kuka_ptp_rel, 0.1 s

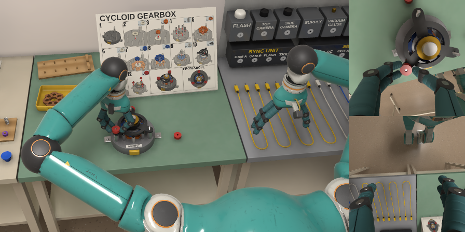R joints 139 66 -47 117 131 -115 7, 346 -136 206, 0 0 -100, 0 100 0, 126, tips 0 -75 146, 12 74 147, -12 74 147. L joints 138 94 -85 107 -71 100 -68, 487 327 91, 1 4 -100, -37 -93 -4, 21, tips 0 20 144, 12 -18 147, -12 -18 146. Torso joints 280. Base. Camera -420 301 1081, 68 -12 -72, -13 -99 4

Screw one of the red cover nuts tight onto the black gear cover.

R: PTP_REL {A1 0.01, A2 0.05, A3 0.03, A4 0.02, A5 0.03, A6 -0.01, A7 -0.01}
L: PTP_REL {A1 2.05, A2 -0.41, A3 -2.57, A4 -0.29, A5 0.22, A6 -0.08, A7 12.31}
L: GRIP(19.2)
